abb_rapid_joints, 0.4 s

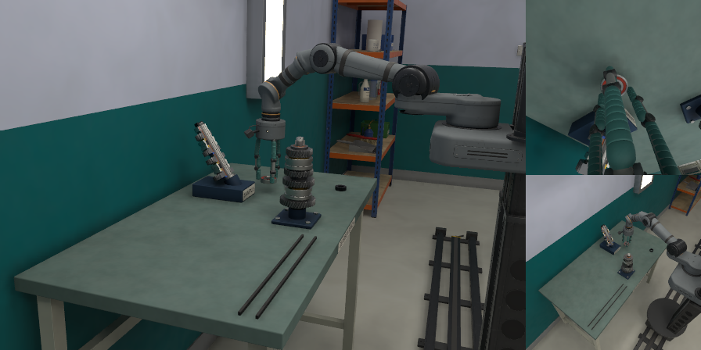R joints -2 18 71 56 -16 61 50, 691 -133 51, 1 0 -100, -99 -14 -1, 57. Torso joints 804. Base. Camera 116 1547 516, 32 -91 -25, -94 -34 2
MoveAbsJ [-1.5,17.6,71.0,56.5,-16.2,60.5,49.6], vmax, fine, tool0;
g_MoveTo 56.9;
Set_torso [803.8];
Set_base [0.0,0.0,0.0];

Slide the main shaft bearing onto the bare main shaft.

MoveAbsJ [-11.0,24.4,52.8,78.9,-15.1,56.0,53.8], vmax, fine, tool0;
g_MoveTo 47.4;
Set_base [0.0,0.3,0.0];
